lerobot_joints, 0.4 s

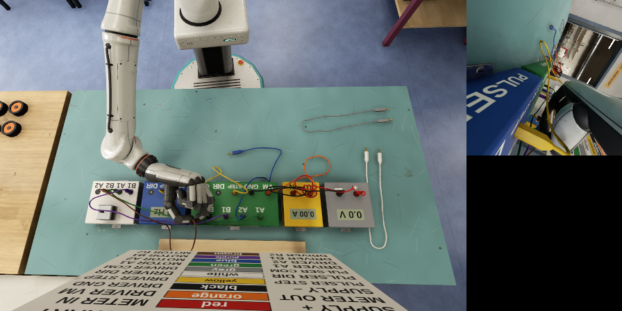R joints 19 54 75 -65 -78 -5, 888 -32 90, 94 20 -28, -20 98 1, 0, tips 25 54 155, 26 78 157, 9 65 88, -15 61 79, -31 59 72. Torso joints 495. Base. Camera 933 100 774, -32 -2 -95, 8 100 -5
{"j1.pos": 19.0, "j2.pos": 54.0, "j3.pos": 74.7, "j4.pos": -64.6, "j5.pos": -78.0, "j6.pos": -4.8, "grip.pos": 0, "thumb_x.pos": 24.6, "thumb_y.pos": 53.6, "thumb_z.pos": 154.5, "index_x.pos": 26.2, "index_y.pos": 77.9, "index_z.pos": 157.1, "middle_x.pos": 9.3, "middle_y.pos": 64.6, "middle_z.pos": 88.4, "ring_x.pos": -14.7, "ring_y.pos": 61.0, "ring_z.pos": 79.2, "little_x.pos": -31.3, "little_y.pos": 59.5, "little_z.pos": 71.8, "t1.pos": 495.1, "forward.pos": 0.0, "left.pos": 0.0, "turn_left.pos": 0.0}

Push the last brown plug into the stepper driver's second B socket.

{"j1.pos": 18.4, "j2.pos": 55.6, "j3.pos": 71.8, "j4.pos": -65.0, "j5.pos": -77.3, "j6.pos": -3.7, "grip.pos": 0, "thumb_x.pos": 25.5, "thumb_y.pos": 58.8, "thumb_z.pos": 151.7, "index_x.pos": 27.0, "index_y.pos": 73.2, "index_z.pos": 154.9, "middle_x.pos": 9.3, "middle_y.pos": 64.7, "middle_z.pos": 88.4, "ring_x.pos": -15.0, "ring_y.pos": 61.2, "ring_z.pos": 78.6, "little_x.pos": -31.2, "little_y.pos": 59.5, "little_z.pos": 71.7, "t1.pos": 495.0, "forward.pos": 0.0, "left.pos": 0.1, "turn_left.pos": 0.0}
